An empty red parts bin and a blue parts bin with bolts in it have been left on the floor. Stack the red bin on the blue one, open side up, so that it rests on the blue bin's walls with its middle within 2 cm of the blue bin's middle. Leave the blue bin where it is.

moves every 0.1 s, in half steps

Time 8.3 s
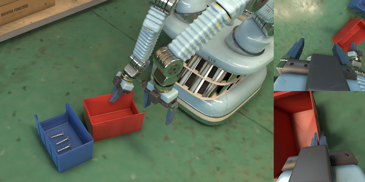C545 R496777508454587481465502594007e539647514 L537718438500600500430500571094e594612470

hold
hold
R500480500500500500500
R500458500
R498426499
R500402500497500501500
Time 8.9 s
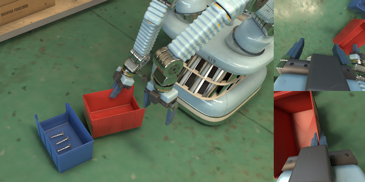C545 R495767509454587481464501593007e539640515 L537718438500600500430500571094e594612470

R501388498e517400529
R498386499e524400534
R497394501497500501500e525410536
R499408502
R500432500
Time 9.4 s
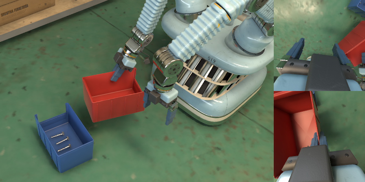C545 R495743509455587480464502593007e545617524 L537718438500600500430500571094e594612470

R499450497
R500474500
R500486500
R500496500497500501500
R501496498496500500500
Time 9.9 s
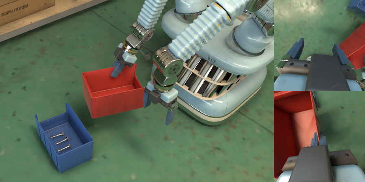C545 R495739509454587480464502593007e547612526 L537718438500600500430500571094e594612470

hold
hold
R485496491497500501500
R466496479497498501500
R440494463497494501500
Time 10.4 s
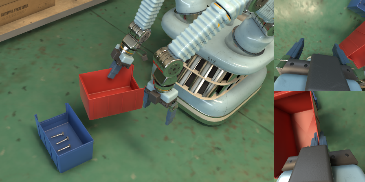C545 R491739506455587479463503593007e545612527 L537718438500600500430500571094e594612470

R421494449497490501500
R408494440496488502500
R403494436496488502500
R403492436496486502500
R403492436496484502500
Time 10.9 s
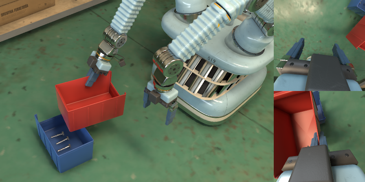C545 R468739491457587475453503588007e531619529 L537718438500600500430500571094e594612470

R403492436496486502500
R403492436494488501500
R409494439494490501500
R414500445
R441512459497496501500
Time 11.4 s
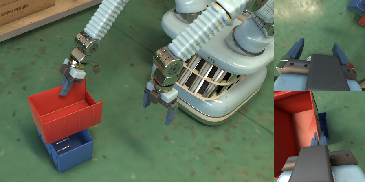C545 R445740476460587471446503584007e516634532 L537718438500600500430500571094e594612470

R466524474
R486526489
R496520495
R502508497
hold
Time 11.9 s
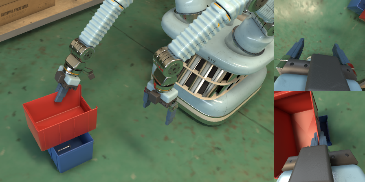C545 R442746474460587470445503584007e513644532 L537718438500600500430500571094e594612470

hold
R502498501500500500515
hold
hold
R500498500
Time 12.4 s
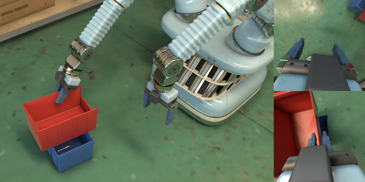C545 R443746474460587471445503584022e513644532 L537718438500600500430500571094e594612470

R500496500498500499523
R503484502
R507468504
R512442507
R519426512
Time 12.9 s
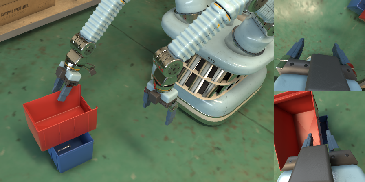C545 R444739475460587470445504584045e514638533 L537718438500600500430500571094e594612470

R526412516
R532414520
R534426521
R532438520
R526454516
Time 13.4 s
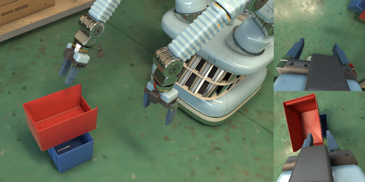C545 R452721479460587470445504584045e521619537 L537718438500600500430500571094e594612470

R517468511
R507484507
R503492502
R502496501
hold
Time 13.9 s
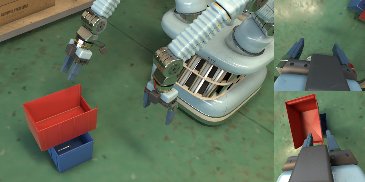C545 R453718480460587470445504584045e523615539 L537718438500600500430500571094e594612470

hold
hold
hold
hold
hold
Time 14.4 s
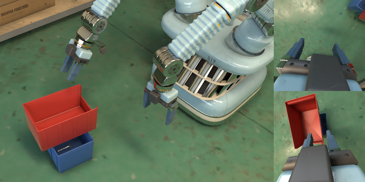C545 R453718480460587470445504584045e523615539 L537718438500600500430500571094e594612470

done
